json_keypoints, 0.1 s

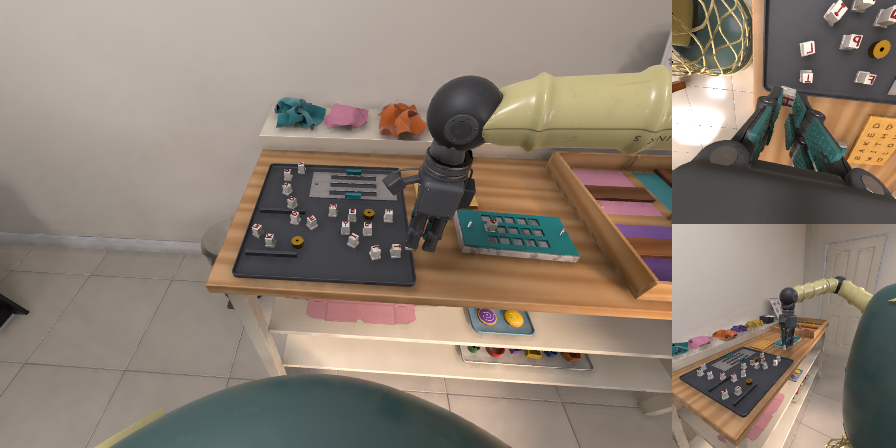R 506 16 949, 0 1 -100, 99 14 0, 15. Camera 124 30 1354, 63 26 -73, 37 -93 0
{"arm": {"points": [506.1, 15.0, 1069.0, 488.6, 13.7, 949.0, 523.3, 18.5, 949.0]}}

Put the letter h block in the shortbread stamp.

{"arm": {"points": [549.3, -30.3, 1068.8, 535.1, -32.7, 948.8, 564.0, -27.6, 948.8]}}
